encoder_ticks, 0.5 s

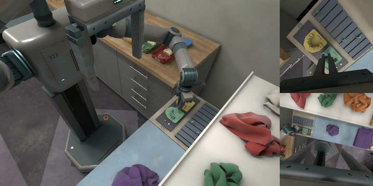R joints 130 16 -82 76 -55 115 -109, 519 -55 650, 0 0 -100, 0 -100 0, 128. L joints 54 55 -63 108 70 -92 97, 552 352 76, 1 0 -100, 77 -64 0, 13. Torso joints 783. Base. Camera 750 -243 914, -41 48 -77, 76 65 0
3524,2232,1115,2911,1427,3358,803,128,2661,2679,1335,3274,2841,999,3157,13,783,0,0,2048

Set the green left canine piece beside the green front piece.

3524,2232,1115,2911,1427,3358,803,128,2634,2675,1321,3290,2820,1022,3130,8,783,0,0,2048
